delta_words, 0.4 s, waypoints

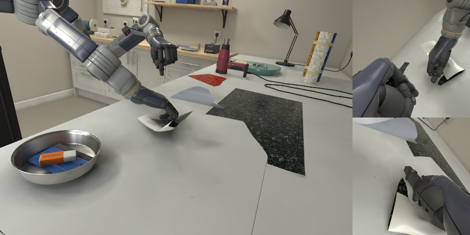R -32 292 577, 16 99 5, 93 -17 33, 0, tips 64 95 80, 22 66 97, 4 68 102, -12 63 97, -30 57 83. L -34 165 737, 19 91 -37, -42 42 81, 0, tips 21 -44 80, 18 -47 124, 6 -43 75, -10 -40 66, -22 -39 60. Camera 282, 4 41 91, 100 -9 0

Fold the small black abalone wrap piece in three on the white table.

R left 7 down 10 away 18 ccw 3 tipleft 1t500500500i501499500m502498501r500500500l500500500 L away 1 tipaway 0t500499500i499500500m500500500r500500500l500500500
